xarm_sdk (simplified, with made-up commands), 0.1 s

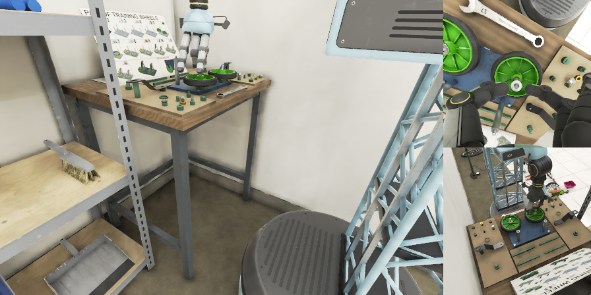R 600 -90 891, 0 0 -100, -34 94 0, 28, tips 0 -27 158, 30 124 157, 0 25 160, -30 124 157. Base. Camera 146 586 1012, 40 -78 -49, -88 -48 3
arm.set_servo_cartesian([600.3, -90.4, 891.3, -179.8, -0.1, -160.0])
arm.set_gripper_position(157)
arm.move_thumb(0.0, -26.8, 157.9)
arm.move_index(30.3, 124.5, 156.9)
arm.move_middle(0.0, 24.6, 160.1)
arm.move_ring(-30.3, 124.3, 157.2)
base.move(0.0, 0.0, 0.0)

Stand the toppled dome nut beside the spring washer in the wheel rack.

arm.set_servo_cartesian([605.0, -95.6, 901.2, -179.8, -0.1, -160.0])
arm.set_gripper_position(159)
arm.move_thumb(0.0, -26.7, 157.9)
arm.move_index(30.3, 124.6, 156.9)
arm.move_middle(0.0, 24.9, 160.0)
arm.move_ring(-30.3, 124.9, 157.2)
